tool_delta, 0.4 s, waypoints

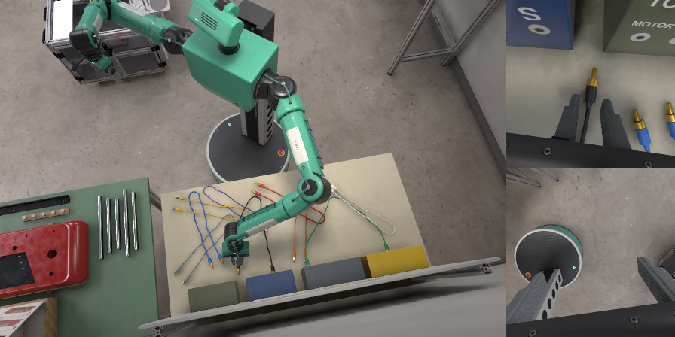R -643 1171 858, 0 100 0, -85 0 53, 110. L -109 1504 124, 2 90 -43, -100 0 -6, 25. Base. Camera 1546, -3 94 35, 100 3 0

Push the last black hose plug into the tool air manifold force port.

R501500500 L500499530500499500500 B500500500
